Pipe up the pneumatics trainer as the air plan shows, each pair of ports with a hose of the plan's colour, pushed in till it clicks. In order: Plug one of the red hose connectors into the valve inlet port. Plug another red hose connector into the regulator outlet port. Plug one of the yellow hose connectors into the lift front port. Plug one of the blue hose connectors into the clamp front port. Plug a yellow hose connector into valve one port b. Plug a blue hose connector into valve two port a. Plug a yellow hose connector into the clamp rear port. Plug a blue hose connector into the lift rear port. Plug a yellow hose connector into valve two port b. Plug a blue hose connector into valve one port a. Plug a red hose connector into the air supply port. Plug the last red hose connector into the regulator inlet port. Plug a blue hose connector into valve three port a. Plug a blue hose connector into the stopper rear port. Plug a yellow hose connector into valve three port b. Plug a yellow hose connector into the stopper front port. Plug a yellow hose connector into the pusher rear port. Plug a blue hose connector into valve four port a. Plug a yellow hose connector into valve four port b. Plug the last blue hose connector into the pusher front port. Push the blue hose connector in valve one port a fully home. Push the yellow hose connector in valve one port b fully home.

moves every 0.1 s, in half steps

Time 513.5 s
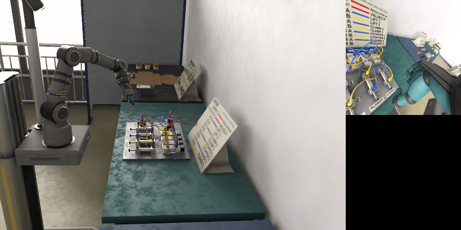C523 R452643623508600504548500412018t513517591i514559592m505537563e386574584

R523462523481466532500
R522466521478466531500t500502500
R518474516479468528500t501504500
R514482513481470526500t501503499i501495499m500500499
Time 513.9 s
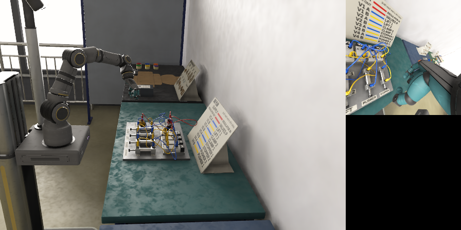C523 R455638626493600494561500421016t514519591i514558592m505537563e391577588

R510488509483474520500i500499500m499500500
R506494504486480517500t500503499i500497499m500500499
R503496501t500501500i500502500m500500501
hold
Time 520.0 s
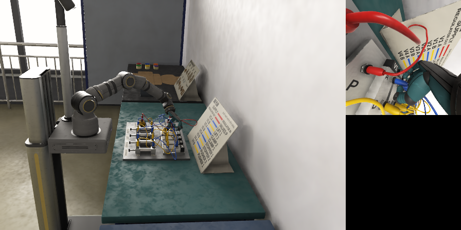C523 R513690641477576440594500465012t514522590i515557591m505537562e443614634

hold
R500502496i500495500
Rt500497500i500495500
Ri500495500
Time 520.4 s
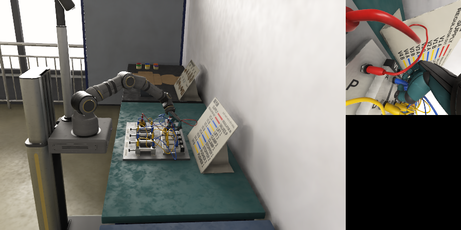C523 R513690641477576440594500465006t514525591i515551592m505537561e443614634

Ri500495500
Ri500495500
Ri500495500
Rt500503499i500498498m500500501
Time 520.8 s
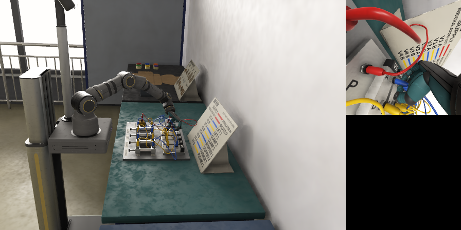C523 R513690641477576440594500465006t514523590i515546592m505536562e443614634

Rt501510497i502492495m500500499
Rt502518492i503486489m500500497
Rt503521489i504482487
Ri504481486m500500497
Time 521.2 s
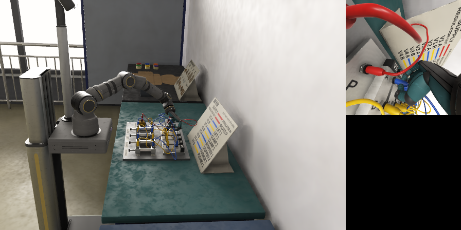C523 R513690640477576440594500465003t514526590i516546591m505537560e444614634

R497500499t503520489i504481486
Rm500500497
Rt503520488i505480485
hold
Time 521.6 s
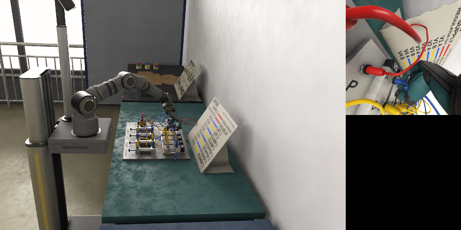C523 R513690640477577440594500465002t514527590i516546592m505538558e443614634

hold
R497502499t503521488i505479484m500500497
R497506499
R497510499
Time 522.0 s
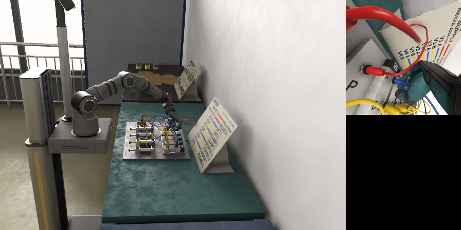C523 R513690641478577440594500465002t514528590i515546593m505538556e443614634

R497512497m500500498
R497514497
R499516498
Ri505478483m500500498
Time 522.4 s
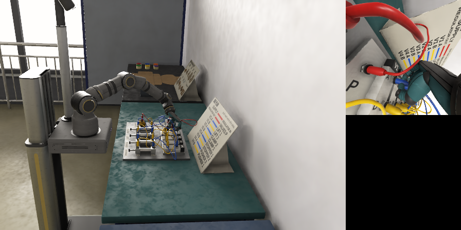C523 R513691640478577440594499465001t514528589i515546593m505538554e444615634

hold
hold
R497514499
R497518499
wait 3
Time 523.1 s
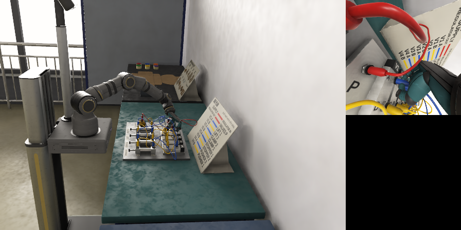C523 R513691640478577440594499465001t513528589i515546593m505538552e444615634

R499520498
R499522498
hold
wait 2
R497516497
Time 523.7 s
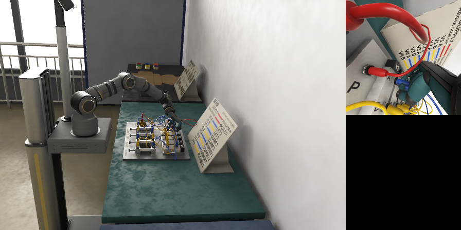C523 R513691641478577440594499465001t512528589i515546593m505538552e444616634

R497510497
R498504496
R498500496
R498496496
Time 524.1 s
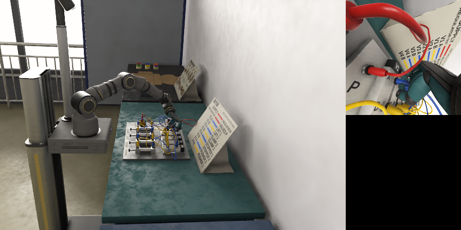C523 R513691641478577440594500465001t513528589i515546593m505538552e444615634

R499492498
R499492498
hold
hold
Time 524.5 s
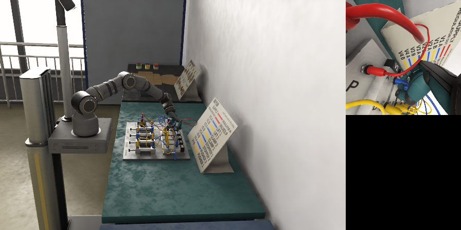C523 R513691640477576440594500465001t514528590i516546593m505538552e444614634

hold
R497494499
R497492499
hold
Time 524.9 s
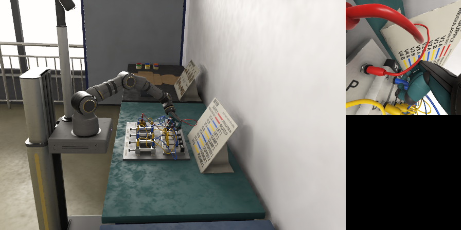C523 R513690640477576439594500465001t515528590i516546593m505538552e444614634

R499492498
hold
hold
R499498498
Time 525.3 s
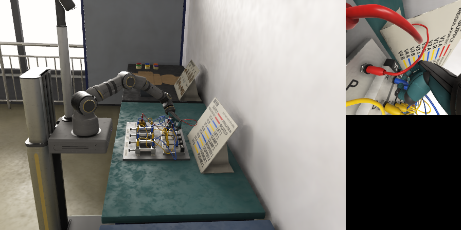C523 R513690640477576439594500465001t516528590i516545593m505538552e444614634

R499502498
hold
hold
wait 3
R497502499
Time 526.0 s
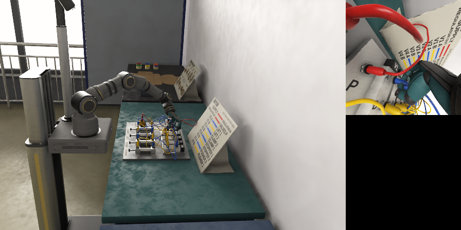C523 R513690640477576440594500465001t515528590i516546593m505538552e444614634

R497504499
hold
hold
hold
hold
R499500498
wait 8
Rt501510495i502488493
Rt500499500i500499500
Ri500501500
Rt500498500i499501500
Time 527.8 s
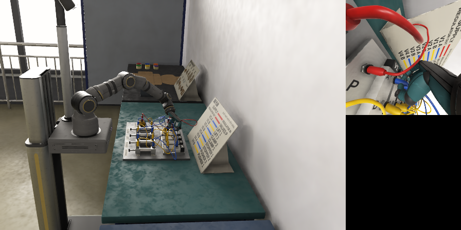C523 R513691641477576440594500465004t515527590i515548594m505538552e444614634

Rt500498500i500502500
R501498497t500497500i500502500
Rt500492501i499511498m500499504
Rt499494501i498511497m500499505
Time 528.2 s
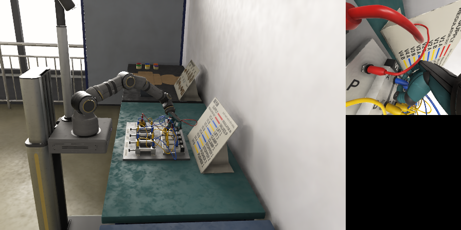C523 R513691641477576440594500465012t515521591i515554593m505537554e444614634

Rt500498500i499507498
Rm500500506
Ri500499500m500500508
Rt500501500m499500508
